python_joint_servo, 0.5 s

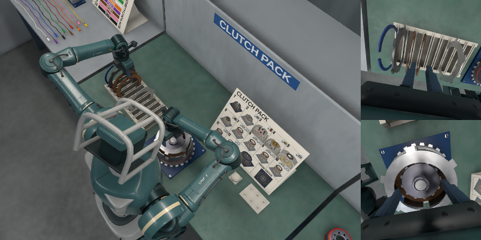R joints 102 -6 -102 101 -81 75 10, 301 112 985, 1 1 -100, 100 7 1, 95. L joints 29 116 -37 111 -70 78 8, 298 508 1058, 0 -1 -100, 7 -100 1, 24. Torso joints 430. Base. Camera -36 -442 2328, 27 40 -88, 82 -58 -1
right.servo_j([1.783, -0.101, -1.776, 1.757, -1.408, 1.303, 0.172])
right.gripper.move(0.095)
left.servo_j([0.514, 2.019, -0.641, 1.933, -1.224, 1.368, 0.144])
left.gripper.move(0.024)
torso.move(0.430)
base.move(0.000, 0.000, 0.000)

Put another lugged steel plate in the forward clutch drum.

right.servo_j([1.763, -0.113, -1.799, 1.745, -1.421, 1.294, 0.176])
right.gripper.move(0.098)
left.servo_j([0.505, 2.009, -0.662, 1.939, -1.242, 1.342, 0.151])
